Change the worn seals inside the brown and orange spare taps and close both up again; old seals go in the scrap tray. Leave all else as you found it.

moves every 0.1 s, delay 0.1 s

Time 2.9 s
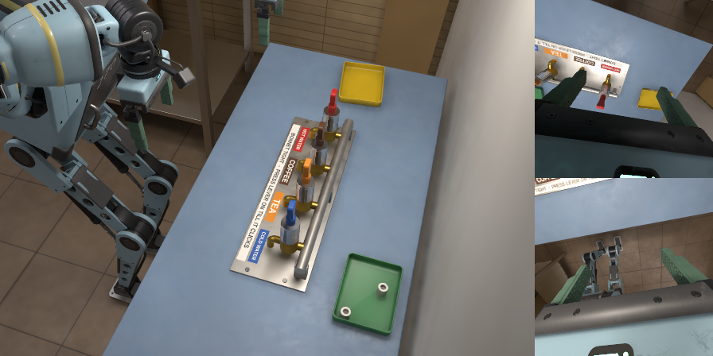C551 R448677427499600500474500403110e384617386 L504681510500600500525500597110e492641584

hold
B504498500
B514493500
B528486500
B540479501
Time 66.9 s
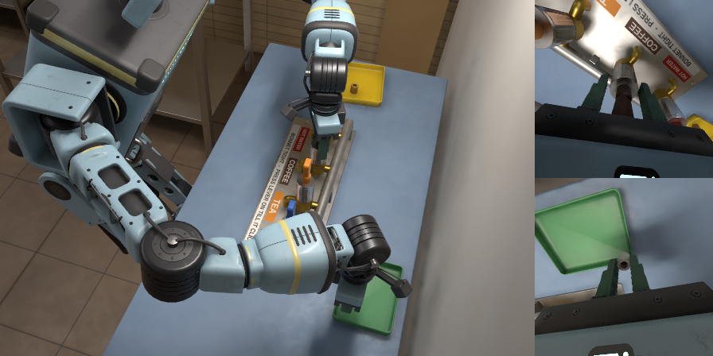C551 R540742371500600500470500405019e465677355 L532730462500600500476500597048e529666538

L500500500500445500500
L499502500500445501500
L500500499500446500500
L500499500500446500500e500495499
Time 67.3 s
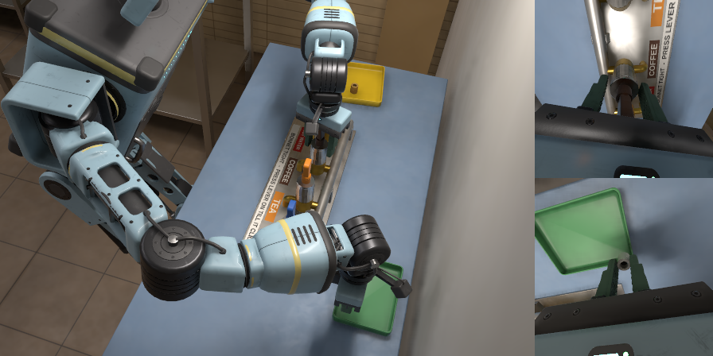C551 R540742371500600500470500405019e465676355 L532730462500600500412500548048e529665538

L500500500500446500500
L500500500500445500500
L500499500500445500500
L500500501501445500500e499494498
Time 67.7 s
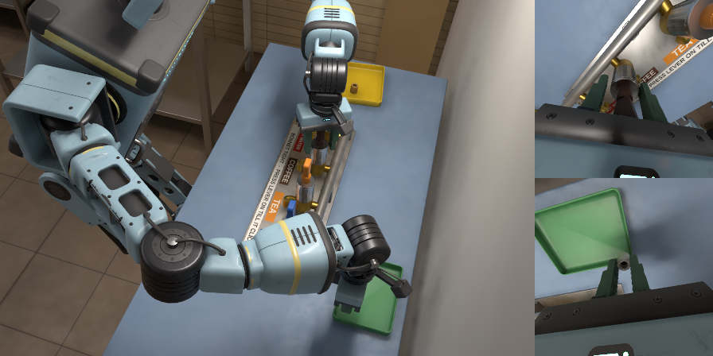C551 R540742371500600500470500405019e465677355 L532730462500600500405500468048e529663537

L500500500501445500500
L500500499500446500500
L500501500500445500500
L500500501500445500500e499493500
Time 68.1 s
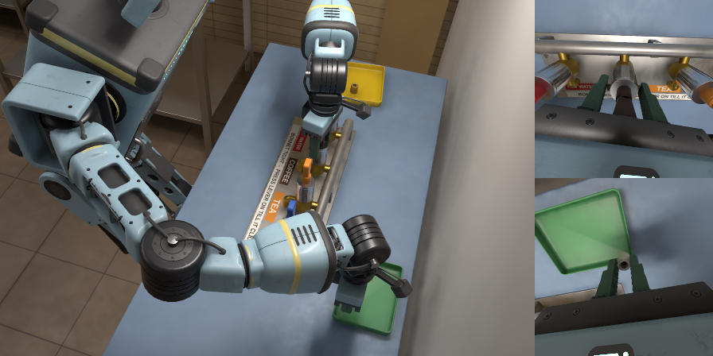C551 R540742371500600500470500405019e465677355 L532730462500600501460501408048e529661537

L500500500500446500500
L500500500500446500500
L500500500500449500500
L500499500500468500500
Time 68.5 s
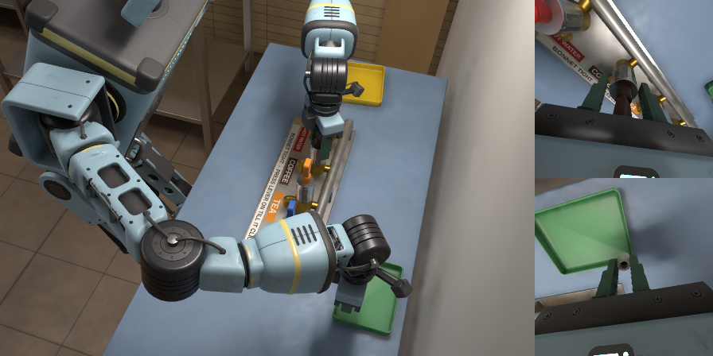C551 R540742371500600500470500405019e465676355 L532730462500600500542500409048e528659537

hold
L500500500
L500500500500500500500
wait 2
L500500500500508500481
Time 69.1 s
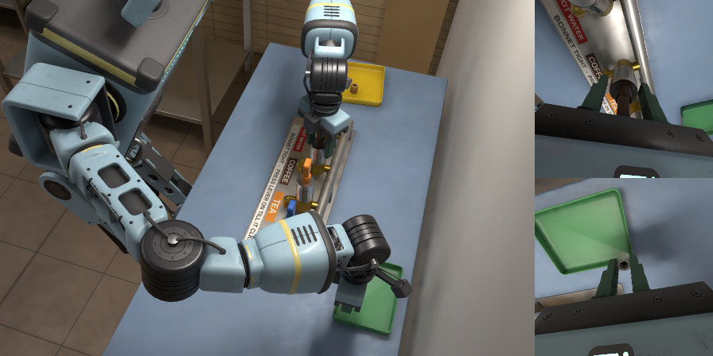C551 R540742371500600500470500405019e465676355 L532730462500600500566500425048e528658537

L500500500500518500500
L500500500500532500500e500500500
L501500500500545500500
L501500500500551500500
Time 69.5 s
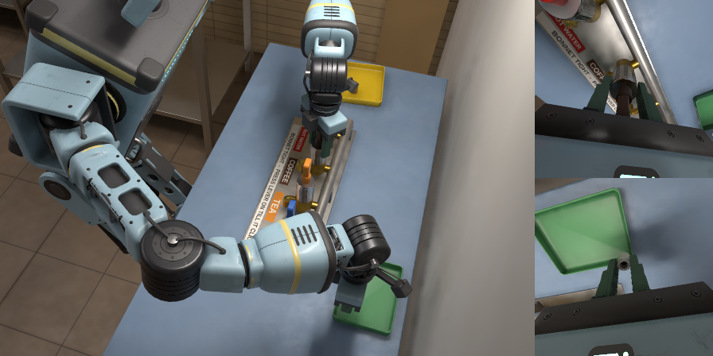C551 R540742371500600500470500405019e465676355 L532730462500600500542500409039e528659537

L501500500500551500500
L501500500500552500500
L501500500500552500500
L501500500500551500500e500501501
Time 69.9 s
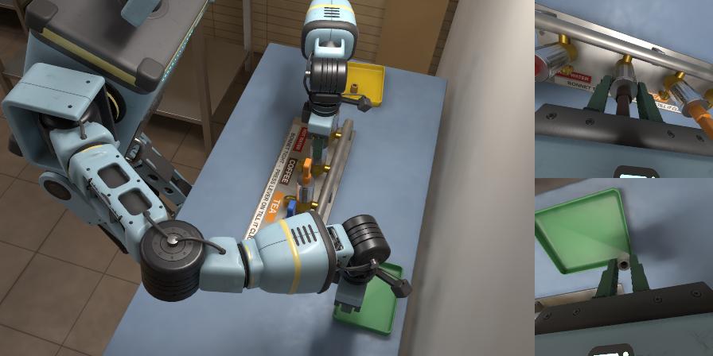C551 R540742371500600500470500405019e465676355 L532730462500600500466500406039e529661537

L501500500500551500500
L501500500500552500500
L501500501499552500500
L501500501499552500500
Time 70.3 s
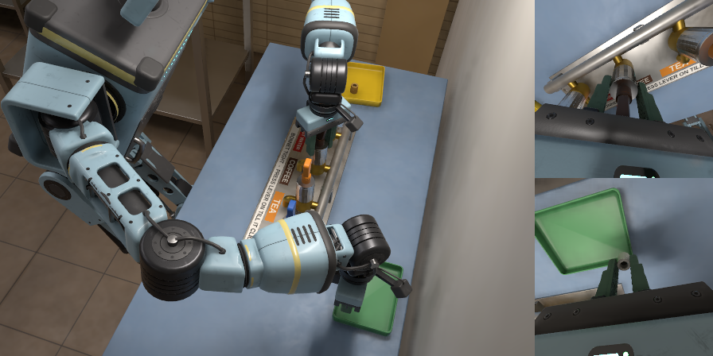C551 R540742371500600500470500405019e465676355 L532730462500600501409501458039e529663537

L501500501500552500500
L501500500500551500500e500500500
L501500500500551500500
L501500501500552500500
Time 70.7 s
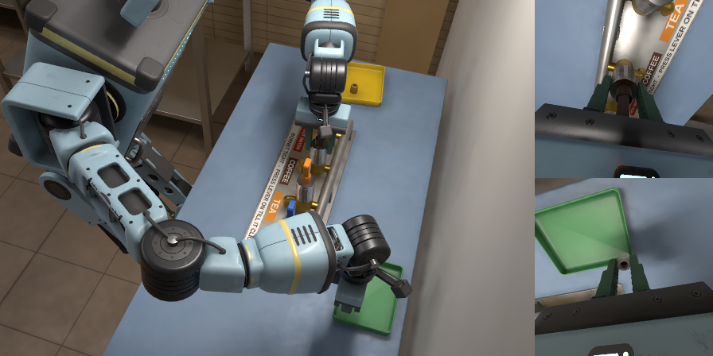C551 R540742371500600500470500405019e465676355 L532730462500600500406500535039e529664537

L501500501500552500500
L501500501500551500500
L501500500500549500500
L501500500500536500500
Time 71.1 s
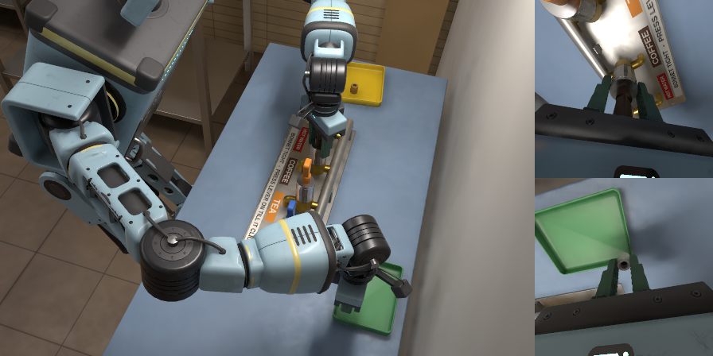C551 R540742371500600500470500405019e465676355 L532730462500600500458500591039e529666538

L502500500500520500500e500498500
L502500500500514500500
L502500500500513500500
L502500500500513500500
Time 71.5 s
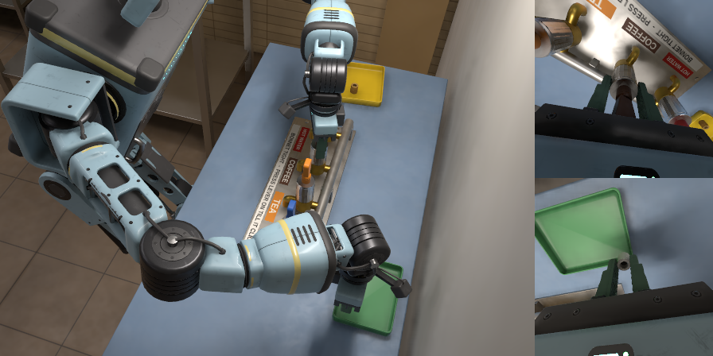C551 R540742371500600500470500405019e465677355 L532730462500600500497500600039e529666538

L501500500500513500500
L502500500500513500500
L502500500500512500500
L501500500500509500500
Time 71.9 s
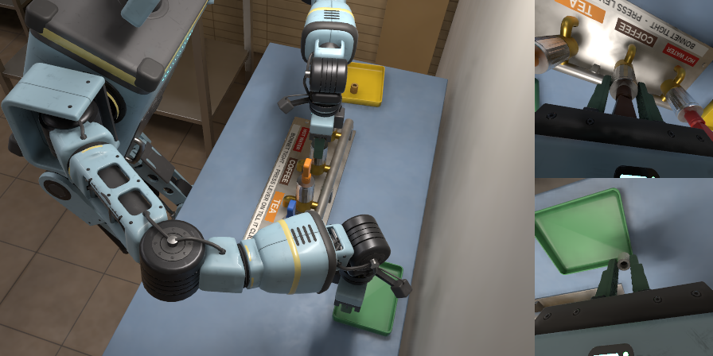C551 R540742371500600500470500405019e465676355 L532730462500600500516500599039e529667538

L500500500500506499500
L500500500500505499500
L500500500500505500500
L500500500500505501500
